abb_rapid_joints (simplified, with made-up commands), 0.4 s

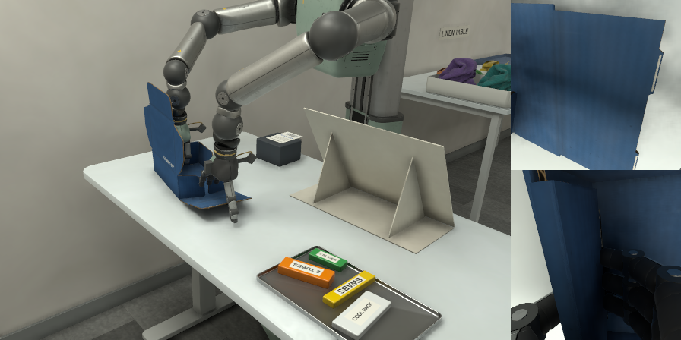R joints 82 12 -112 73 -73 -7 54, 562 -117 773, 3 -16 -99, -14 98 -16, 4, tips 0 -11 143, 23 11 145, 0 11 145, -23 11 144. L joints 91 47 -123 98 -48 3 57, 511 247 790, 3 -20 -98, -13 97 -20, 126, tips 0 88 138, 23 -86 140, 0 -86 139, -23 -86 139. Torso joints 744. Base. Camera 822 1363 1361, -32 -87 -38, -94 34 2
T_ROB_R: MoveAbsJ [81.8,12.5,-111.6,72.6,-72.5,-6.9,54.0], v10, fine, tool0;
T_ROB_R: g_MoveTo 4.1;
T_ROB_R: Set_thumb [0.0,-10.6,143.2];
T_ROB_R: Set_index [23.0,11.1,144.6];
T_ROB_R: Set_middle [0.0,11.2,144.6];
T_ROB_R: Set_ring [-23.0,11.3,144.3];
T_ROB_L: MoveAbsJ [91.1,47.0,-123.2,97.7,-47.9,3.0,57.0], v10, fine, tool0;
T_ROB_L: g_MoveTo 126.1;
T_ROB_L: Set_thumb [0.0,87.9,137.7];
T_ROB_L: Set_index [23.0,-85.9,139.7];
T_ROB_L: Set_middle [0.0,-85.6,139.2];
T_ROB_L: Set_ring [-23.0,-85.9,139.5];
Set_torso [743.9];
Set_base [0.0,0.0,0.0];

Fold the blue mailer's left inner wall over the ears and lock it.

T_ROB_R: MoveAbsJ [81.1,12.0,-112.1,71.5,-72.0,-6.9,53.6], v20, fine, tool0;
T_ROB_R: g_MoveTo 0.0;
T_ROB_R: Set_thumb [0.0,8.2,133.7];
T_ROB_R: Set_index [23.0,3.1,142.2];
T_ROB_R: Set_middle [0.0,3.4,142.3];
T_ROB_R: Set_ring [-23.0,4.5,142.0];
T_ROB_L: MoveAbsJ [90.7,45.7,-122.6,97.3,-48.1,2.9,57.9], v30, fine, tool0;
T_ROB_L: Set_thumb [0.0,87.8,137.9];
T_ROB_L: Set_index [23.0,-85.5,139.0];
T_ROB_L: Set_middle [0.0,-85.7,139.1];
T_ROB_L: Set_ring [-23.0,-86.1,139.3];
Set_base [0.0,-0.1,0.0];
